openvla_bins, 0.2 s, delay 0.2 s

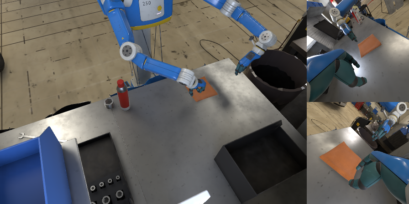R 247 -54 1184, 1 58 82, 92 -33 22, 24, tips 15 20 124, 15 74 125, 6 43 74. L 512 -181 1216, 0 58 82, 80 -49 34, 24, tips 15 -20 125, 15 -74 125, 6 -44 74. Base. Camera 999, -1 -58 -82

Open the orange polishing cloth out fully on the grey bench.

128 128 128 128 128 128 64 128 128 128 128 128 128 128 128 128 119 131 126 128 128 128 65 128 128 128 128 128 128 128 128 128 128 137 128
